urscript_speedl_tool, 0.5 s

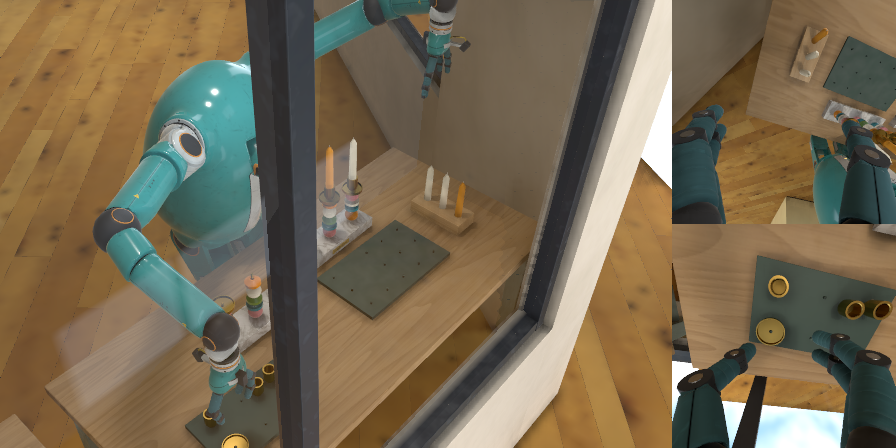R -206 1301 890, 0 100 1, 50 -1 86, 62, tips 0 -40 146, 12 39 147, -12 39 147. L 277 1037 1753, 0 100 0, -44 0 -90, 126, tips 0 75 145, 12 -74 147, -12 -74 147. Base. Camera 1432, 1 67 75, 100 -1 0

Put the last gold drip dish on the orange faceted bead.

speedl(in_tool([-0.032, -0.048, 0.097, 0.01, 0.00, 0.24]), a=5) # right
rq_move(128) # right
set_thumb([0.000, 0.000, 0.000]) # right
set_index([0.000, 0.000, 0.000]) # right
set_middle([0.000, 0.000, 0.000]) # right
speedl(in_tool([0.000, 0.000, 0.000, 0.00, 0.00, 0.00]), a=5) # left
rq_move(0) # left
set_thumb([0.000, 0.000, 0.000]) # left
set_index([0.000, 0.000, 0.000]) # left
set_middle([0.000, 0.000, 0.000]) # left
set_base([0.000, 0.000, 0.000])
